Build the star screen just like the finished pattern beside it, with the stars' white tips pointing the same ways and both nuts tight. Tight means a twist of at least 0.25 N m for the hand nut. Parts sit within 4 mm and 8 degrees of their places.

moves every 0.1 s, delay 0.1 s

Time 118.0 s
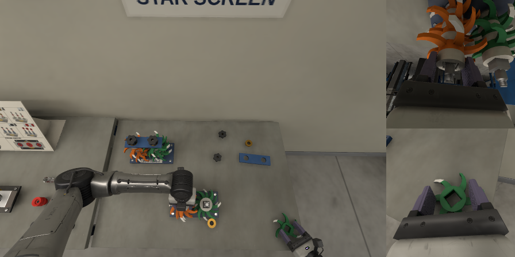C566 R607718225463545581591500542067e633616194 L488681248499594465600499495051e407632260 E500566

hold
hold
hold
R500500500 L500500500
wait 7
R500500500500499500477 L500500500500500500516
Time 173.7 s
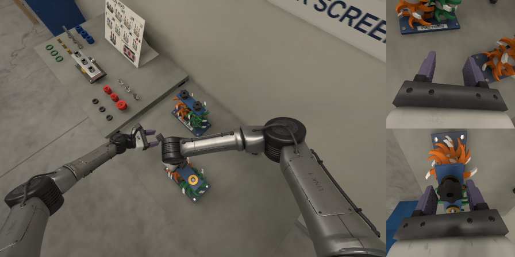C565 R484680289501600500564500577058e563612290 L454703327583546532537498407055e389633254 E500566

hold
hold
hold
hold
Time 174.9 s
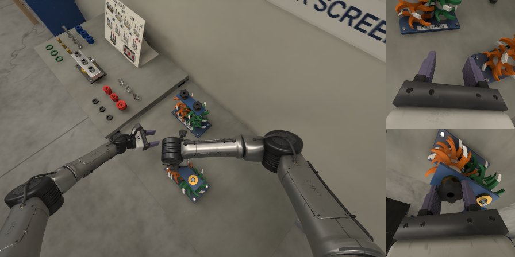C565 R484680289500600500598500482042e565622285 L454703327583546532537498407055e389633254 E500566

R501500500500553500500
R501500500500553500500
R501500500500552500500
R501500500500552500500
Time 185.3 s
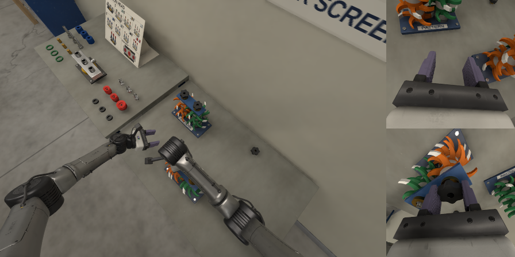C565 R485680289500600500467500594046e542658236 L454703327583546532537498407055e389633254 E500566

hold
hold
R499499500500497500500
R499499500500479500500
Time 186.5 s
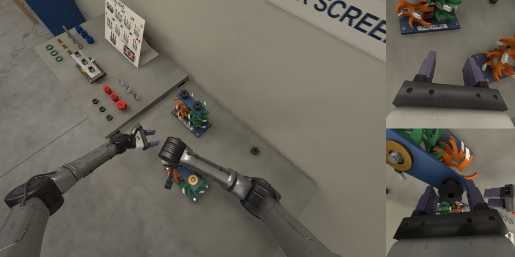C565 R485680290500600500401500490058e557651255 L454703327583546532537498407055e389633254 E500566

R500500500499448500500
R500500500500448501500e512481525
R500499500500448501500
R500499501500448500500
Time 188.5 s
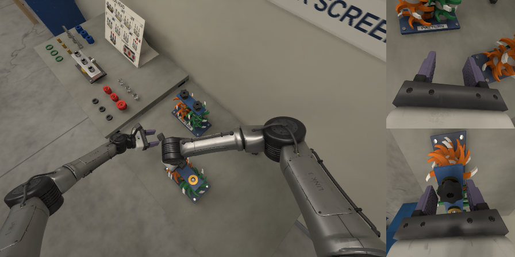C565 R484680289500600500565500576058e563612290 L454703327583546532537498407055e389633254 E500566

hold
hold
R500500500500501500476
hold
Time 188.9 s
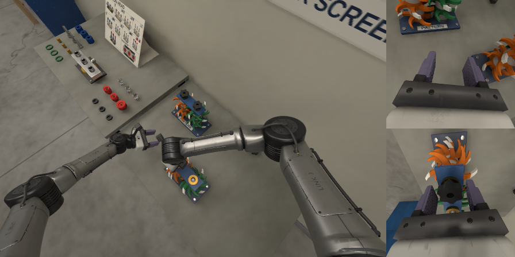C565 R484680289500600500564500577058e563611291 L454703327583546532537498407055e389633254 E500566

hold
hold
hold
hold
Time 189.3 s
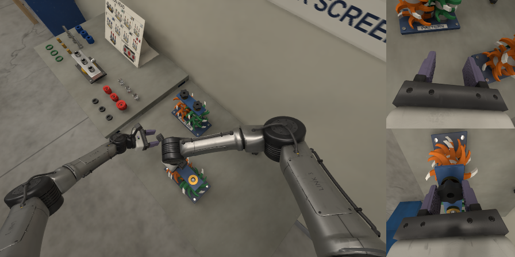C565 R484680289500600500564500577043e563612291 L454703327583546532537498407055e389633254 E500566

R500500500500502500500
R500500500500519500491
R500500500500539500500
R500500500500549500500
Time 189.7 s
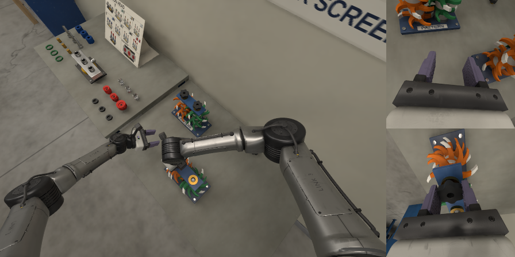C565 R484680289500600500579500562042e563613290 L454703327583546532537498407055e389633254 E500566

R501500500500551500500
R501500500500551500500
R501500500500550500500
R501500500500550500500
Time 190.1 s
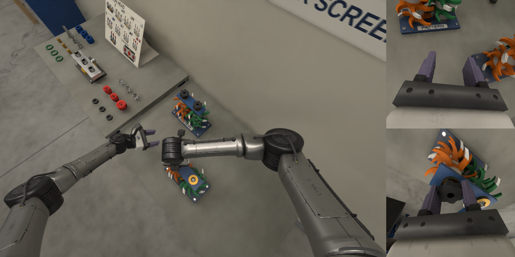C565 R484680289500600500599500489042e565620286 L454703327583546532537498407055e389633254 E500566

R501500500500551500500
R501500500500551500500
R501500500500550500500
R501500499500550500500
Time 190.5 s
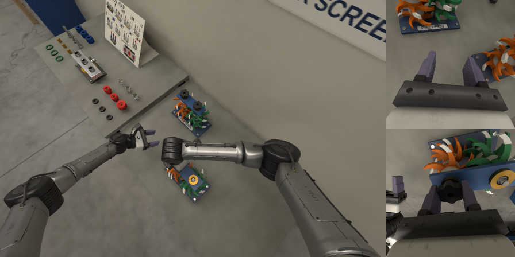C565 R484680290500600500563500423042e566628280 L454703327583546532537498407055e389633254 E500566

R501500499500551500500
R501500499500551500500
R501500499500550500500e497516484
R501500499500550500500
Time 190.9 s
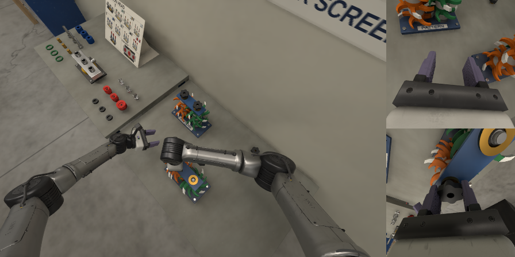C565 R484680290500600500491500400042e565637273 L454703327583546532537498407055e389633254 E500566

R501500499500550500500
R501500499500551500500
R501500499500551500500
R501500499500551500500
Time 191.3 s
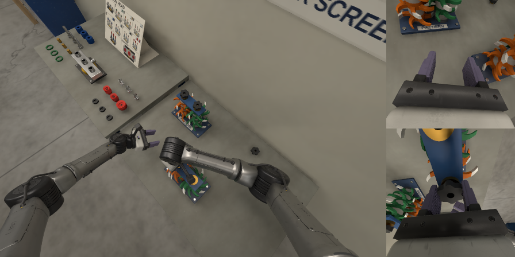C565 R485681290500600500424500435042e562644265 L454703327583546532537498407055e389633254 E500566

R501500499500551500500
R501500499500551500500
R501500499500550500500e487513477
R501500499500545500500
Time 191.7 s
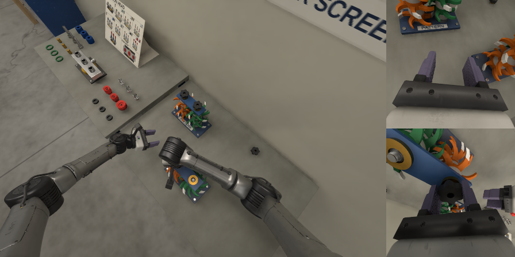C565 R485681290500600500400500507042e556652254 L454703327583546532537498407055e389633254 E500566

R501500499500539500500
R501500499500532500500
R501500499500526500500
R501500499500520500500
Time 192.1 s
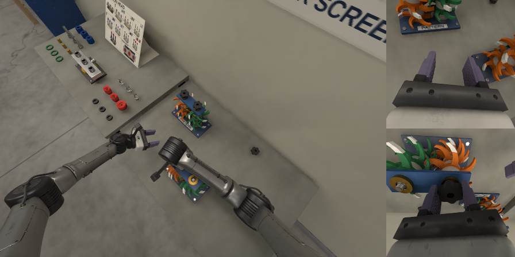C565 R485681289500600500419500558042e551656246 L454703327583546532537498407055e389633254 E500566

R501500499500515500500
R501500499500512500500
R501500499500509500500
R501500499500506500500
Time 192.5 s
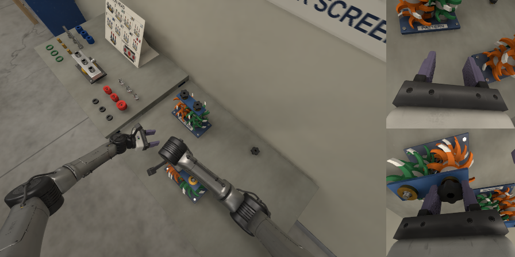C565 R485681289500600500433500574042e548657242 L454703327583546532537498407055e389633254 E500566

hold
hold
R501500500500500500500
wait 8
R501500500500500500518
hold
hold
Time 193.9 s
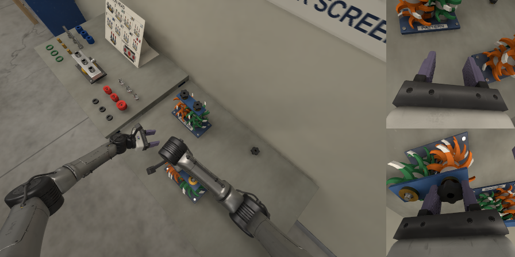C565 R485681289500600500435500576042e547657241 L454703327583546532537498407055e389633254 E500566

hold
hold
hold
R499500500500489500500
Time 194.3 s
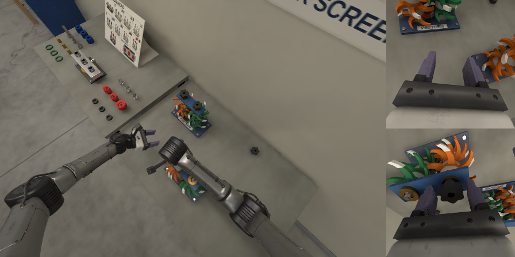C565 R486681289500600500435500576060e547657241 L454703327583546532537498407055e389633254 E500566

R499499499500469500500
R500499500500455500500
R500500500500450500500
R500500500500450500500e519487527
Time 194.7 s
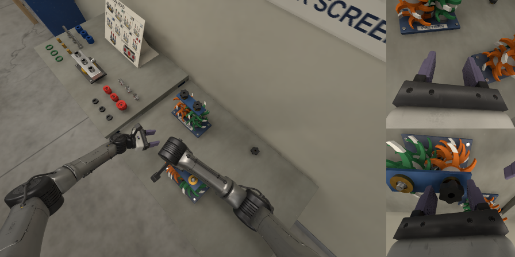C565 R485681289500600500411500545060e551655247 L454703327583546532537498407055e389633254 E500566

R500500500499450500500
R501500501499450500500
R500500500500451500500
R500500500500451500500
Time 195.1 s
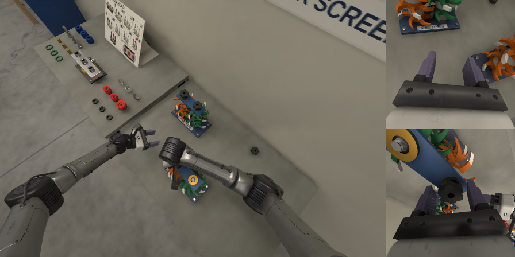C565 R485681290500600500405500469060e559649258 L454703327583546532537498407055e389633254 E500566

R500500500499450500500
R500499500499450500500
R500499500500451501500
R500500500500451501500
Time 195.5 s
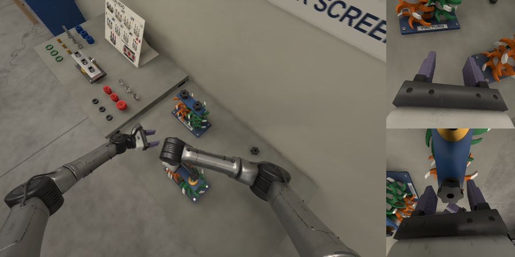C565 R485681290500600500453500412060e563642267 L454703327583546532537498407055e389633254 E500566

R500500500500450500500
R500500501500462500500
R500500501500482500500
hold
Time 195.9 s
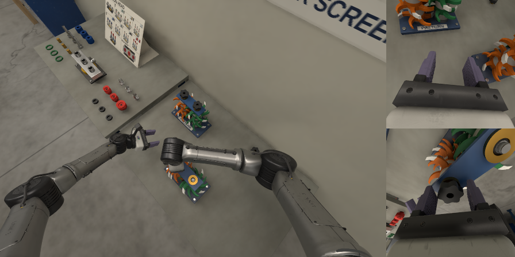C565 R484681290500600500520500402060e565635274 L454703327583546532537498407055e389633254 E500566

R500500499
hold
hold
hold
R501493500
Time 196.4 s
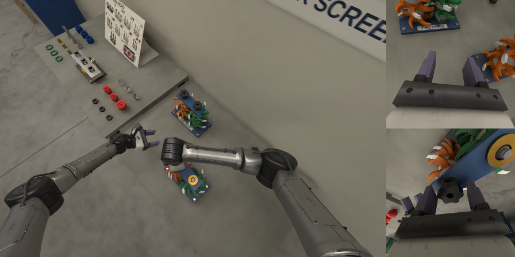C565 R484681290500600500524500403060e565635275 L454703327583546532537498407055e389633254 E500566

R502482500
R513479504500502500500
R531484508500504500500
R545494511500505500500e541492499
